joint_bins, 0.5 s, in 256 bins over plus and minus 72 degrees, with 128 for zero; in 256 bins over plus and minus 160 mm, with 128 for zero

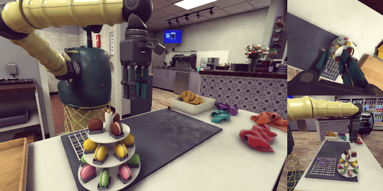R joints 119 36 63 72 115 89 32, 894 -284 1086, 1 0 -100, -2 -100 0, 33. Torso joints 555. Camera 1190 -568 1180, -66 71 -24, 73 68 2

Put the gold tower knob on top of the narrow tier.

127 122 131 143 129 122 146 76 128
